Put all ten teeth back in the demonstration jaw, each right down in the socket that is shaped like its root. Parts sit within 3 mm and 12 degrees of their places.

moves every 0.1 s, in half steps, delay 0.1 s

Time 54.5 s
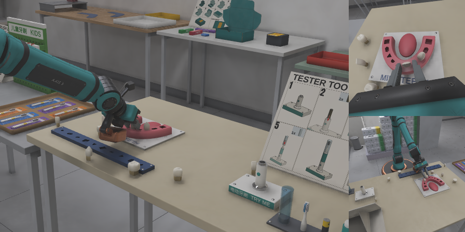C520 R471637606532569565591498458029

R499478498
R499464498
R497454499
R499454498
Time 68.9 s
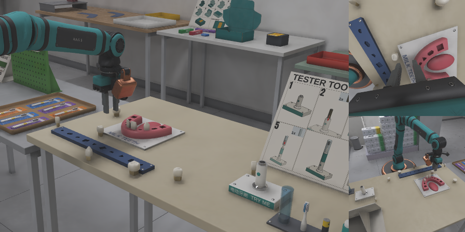C520 R448627614500600500568500573030

R378498534501458502500
R378498533500458500500
R378498532500458500500
R379500530501458502500
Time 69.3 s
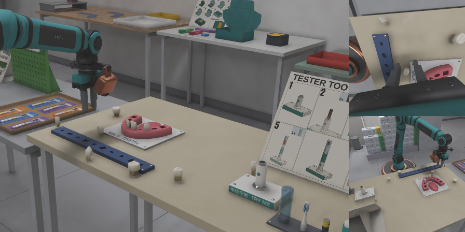C520 R428627620500600500549500587033

R381500530501458502500
R393506525501462502500
R409512519501468502500
R435524513501478502500
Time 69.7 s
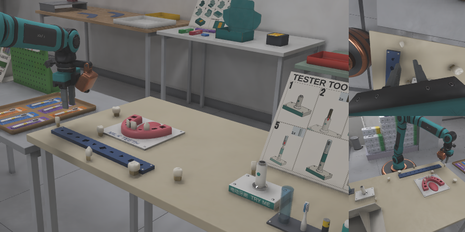C520 R409628625500600500528500596033

R458534506500486502500
R478542503
R489548498
R495550497
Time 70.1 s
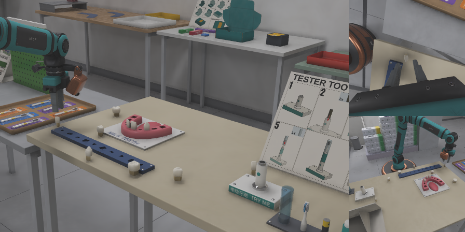C520 R401633627500600499518501598033

R497548496
R499538496
R499530496
hold
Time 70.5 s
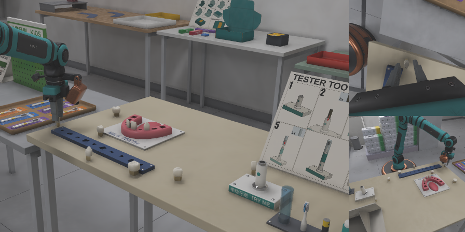C520 R400641627499600499517501598033

hold
hold
hold
R500498498500490500496
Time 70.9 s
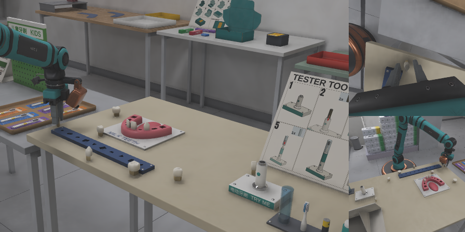C520 R400643627499600500518501598033

R499498496500482500500
R499498496502482500496
hold
R500498498500496500496
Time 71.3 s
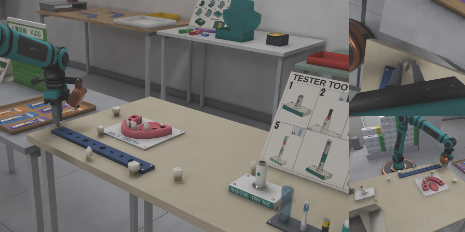C520 R400644627499600500510500600025

hold
hold
hold
R500496496502500500496
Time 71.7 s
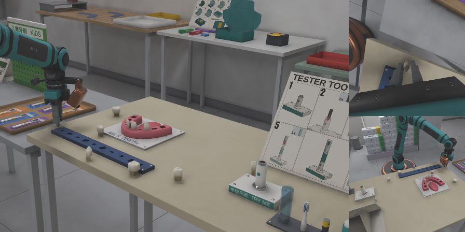C520 R400644627499600499509501600021

hold
R500496498500500500496
hold
R498498498500500498497
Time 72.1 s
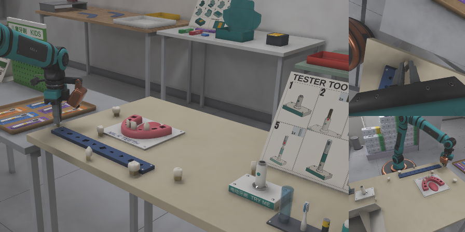C520 R400644627499600500509500600013

hold
R498498496500500500497
R500498498
hold
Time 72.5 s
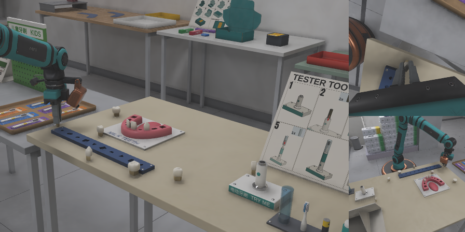C520 R400644627500600500509500600011

hold
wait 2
R500486498
R502472498
R504450496
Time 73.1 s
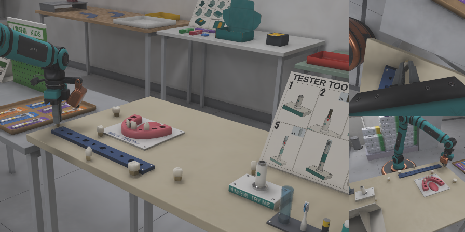C520 R400644627499600499509501600011

R509432493
R525420490
R545418484
R564426478502498500500
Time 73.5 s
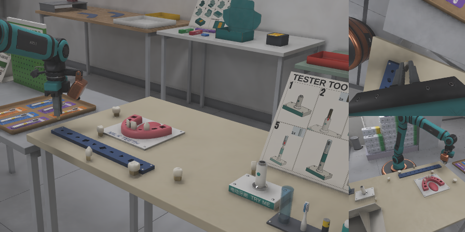C520 R402635627499600499509501600011

R578440471
R588460468
R592478468500498498500
R594490468
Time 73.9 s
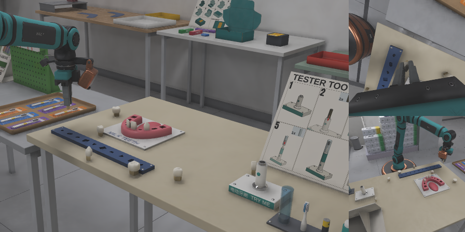C520 R413625623499600500508500600011

R594496469500498498500
R594496469500498500500
R596496469
R594498469500498500500
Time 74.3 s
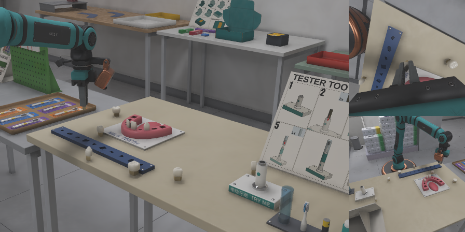C520 R428624618500600500507500600011

R594498470
R592498470500498498500
R594498468500498498500
R594498468
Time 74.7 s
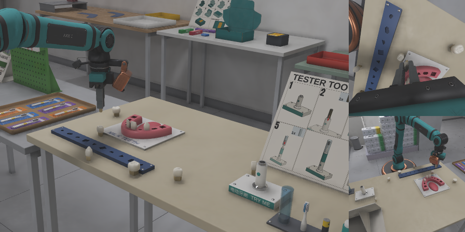C520 R444624614499600500506500600011

R594496469500496500500
R592496467
R592496467
R587496466500498498500
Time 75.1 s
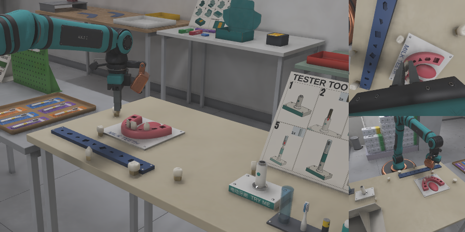C520 R459624609499600500504500600011

R581496469
R567506473
R551518482
R534532489
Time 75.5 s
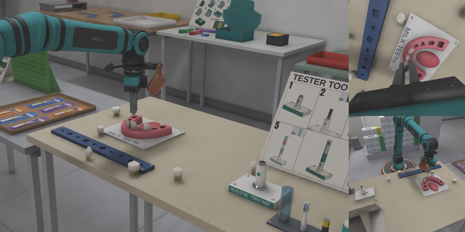C520 R472624604500600500503500600011

R516538495
R506536496
R500530498
hold
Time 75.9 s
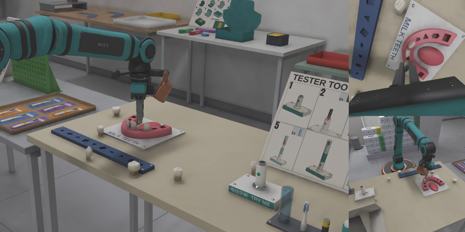C520 R476630603500600500503500600011

hold
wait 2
R500498498
R500500500500498502500
R502502504
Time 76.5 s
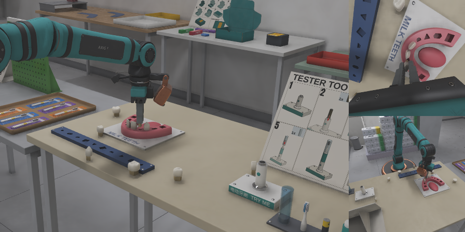C520 R476632604500600500503500600011

R502504504
R502504502
R500504500
R498504498
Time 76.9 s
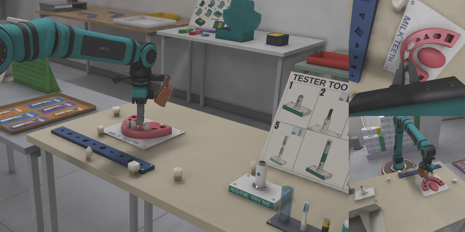C520 R477633604499600500503500600011

R498506498
R498506498
R500506498
R500506498
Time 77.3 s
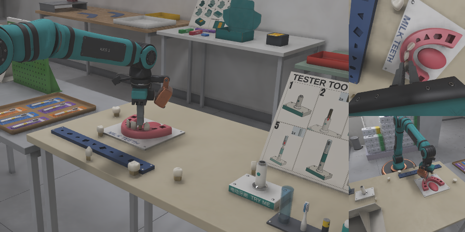C520 R476634604499600500503500600011

R500506498
R498504498
R498504500
R498504500
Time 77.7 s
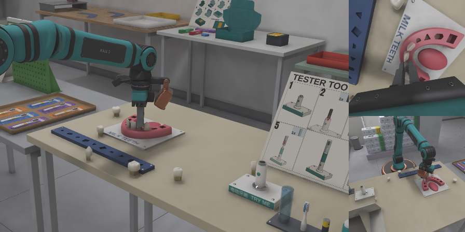C520 R477636604499600500503500600011

R500506500
R500508500
R500508500
R500508500
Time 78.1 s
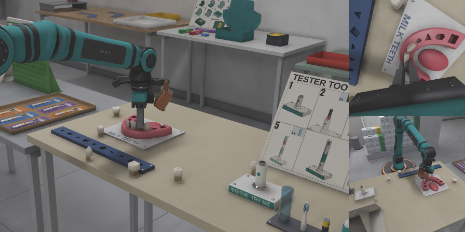C520 R476637604499600499503501600011

R500506500
R500506500
R500506498
R500506500
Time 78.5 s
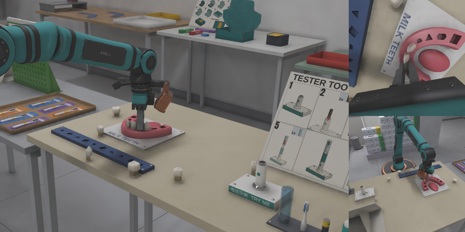C520 R477639604499600499503501600011

R498504500
R500496498500500500500
hold
hold
hold
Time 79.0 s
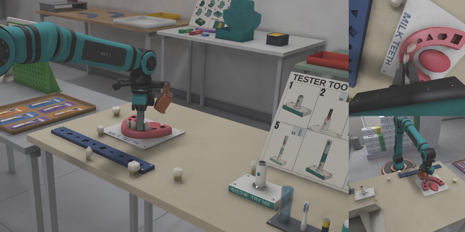C520 R477639604499600499503501600011

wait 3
R500498498502500500510
hold
hold
R500496498500500500500
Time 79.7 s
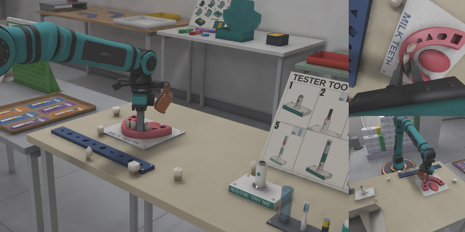C520 R477639605499600499503501600021

hold
R498486498
R498476496
R498460496
